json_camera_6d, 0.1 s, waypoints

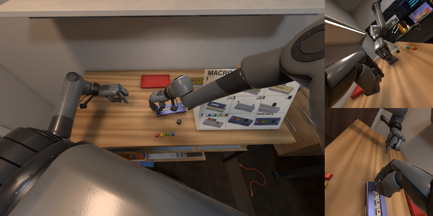R -26 4 664, 0 56 83, -94 -28 19, 7, tips 17 35 123, 25 59 125, 6 57 124, -14 43 56. L -195 -40 667, 53 42 74, -84 37 39, 0, tips 23 -44 81, 23 -47 124, 6 -44 75, -13 -41 67. Head 22 56. Camera 597, 0 -56 -83
{"right": {"position": [-0.026, 0.004, 0.664], "rotation": [-0.336, 0.782, -0.524, -0.942, -0.279, 0.188], "gripper": 0.007, "thumb": [0.017, 0.035, 0.123], "index": [0.025, 0.059, 0.125], "middle": [0.006, 0.057, 0.124], "ring": [-0.014, 0.043, 0.056]}, "left": {"position": [-0.195, -0.040, 0.667], "rotation": [0.112, 0.824, -0.555, -0.843, 0.375, 0.386], "gripper": 0.000, "thumb": [0.023, -0.044, 0.081], "index": [0.023, -0.047, 0.124], "middle": [0.006, -0.044, 0.075], "ring": [-0.013, -0.041, 0.067]}, "head": [0.382, 0.978]}

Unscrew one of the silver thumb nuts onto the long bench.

{"right": {"position": [-0.026, 0.005, 0.666], "rotation": [-0.348, 0.779, -0.522, -0.938, -0.289, 0.194], "gripper": 0.000, "thumb": [0.016, 0.040, 0.121], "index": [0.024, 0.053, 0.123], "middle": [0.006, 0.056, 0.123], "ring": [-0.013, 0.043, 0.056]}, "left": {"position": [-0.195, -0.040, 0.667], "rotation": [0.114, 0.823, -0.556, -0.850, 0.371, 0.375], "gripper": 0.000, "thumb": [0.023, -0.044, 0.081], "index": [0.024, -0.046, 0.123], "middle": [0.006, -0.044, 0.075], "ring": [-0.013, -0.041, 0.067]}, "head": [0.376, 0.977]}
